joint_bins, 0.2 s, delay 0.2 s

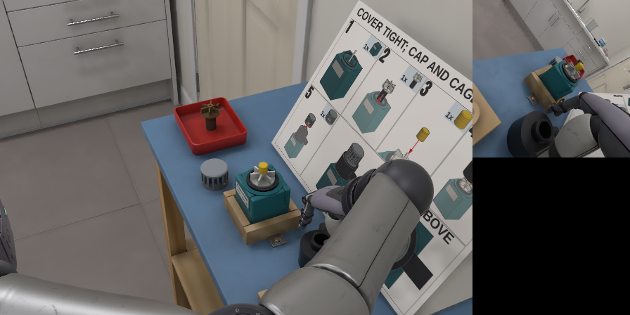R joints 95 42 77 77 -49 -66 -72, 527 -87 54, 0 0 -100, -12 99 0, 76, tips 12 -6 105, 19 81 107, 5 85 105, -8 34 55. Torso joints 706. Base. Camera 218 -509 649, 29 70 -65, 92 -38 0

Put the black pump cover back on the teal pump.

127 127 127 127 128 129 127 242 128 128 128 128 128 128 128 128 128 128 128 128 128 128 128 128
